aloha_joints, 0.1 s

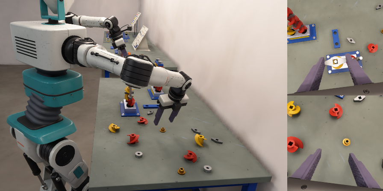R joints 86 104 -104 107 -70 62 -71, 329 -448 103, 18 39 -90, 91 -42 0, 72. L joints 102 13 -90 93 -94 72 39, 497 -77 274, 31 -29 -91, -69 -72 0, 55. Torso joints 365. Base. Camera -541 -990 629, 74 57 -37, 62 -78 5
[1.775, 0.228, -1.562, 1.630, -1.638, 1.265, 0.682, 0.43, 1.499, 1.809, -1.815, 1.868, -1.214, 1.082, -1.235, 0.57, 0.365, 0.000, 0.000, 0.000]

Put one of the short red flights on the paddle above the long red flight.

[1.774, 0.227, -1.565, 1.629, -1.645, 1.261, 0.687, 0.33, 1.487, 1.816, -1.816, 1.705, -1.131, 1.154, -1.457, 0.57, 0.366, 0.000, 0.000, 0.000]
